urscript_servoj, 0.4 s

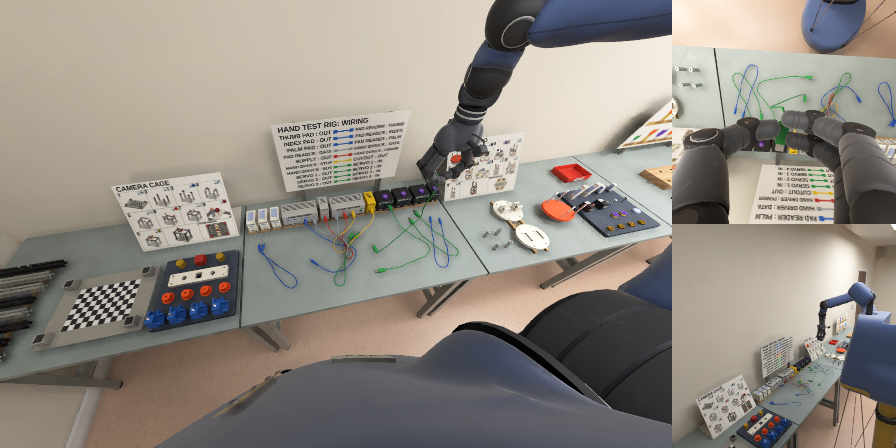R joints 145 61 -141 130 -75 18 61, 553 -415 446, 0 0 -100, 1 100 0, 3, tips 0 -16 160, 15 6 158, -15 13 161. Torso joints 870. Base. Head -12 52. Camera 129 -24 878, 60 -12 -79, -21 -98 0
servoj([2.5376, 1.0637, -2.4666, 2.2746, -1.3065, 0.3106, 1.0602])
rq_move(250)
set_thumb([0.000, -0.016, 0.160])
set_index([0.015, 0.006, 0.158])
set_middle([-0.015, 0.013, 0.161])
set_torso([0.870])
set_base([0.000, 0.000, 0.0000])
set_head([-0.2085, 0.9072])

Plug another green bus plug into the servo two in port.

rq_move(255)
set_thumb([0.000, -0.010, 0.156])
set_index([0.015, 0.007, 0.157])
set_middle([-0.015, 0.003, 0.155])
set_base([0.000, 0.000, 0.0001])
